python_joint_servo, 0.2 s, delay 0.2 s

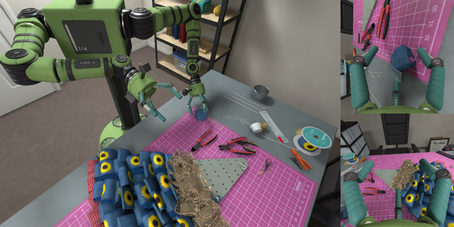R joints 88 -13 -98 93 10 -63 -119, 466 309 291, 71 67 -24, 68 -55 49, 102. L joints 90 135 -144 125 -40 -14 -106, 239 487 30, 75 18 -64, -11 -91 -39, 92. Torso joints 680. Camera 802 303 661, -66 3 -75, 3 100 1
right.servo_j([1.530, -0.234, -1.706, 1.624, 0.166, -1.093, -2.082])
right.gripper.move(0.102)
left.servo_j([1.568, 2.349, -2.512, 2.177, -0.697, -0.249, -1.853])
left.gripper.move(0.092)
torso.move(0.680)

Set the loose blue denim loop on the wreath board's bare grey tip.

right.servo_j([1.530, -0.235, -1.706, 1.621, 0.166, -1.091, -2.082])
left.servo_j([1.563, 2.323, -2.510, 2.174, -0.682, -0.265, -1.848])
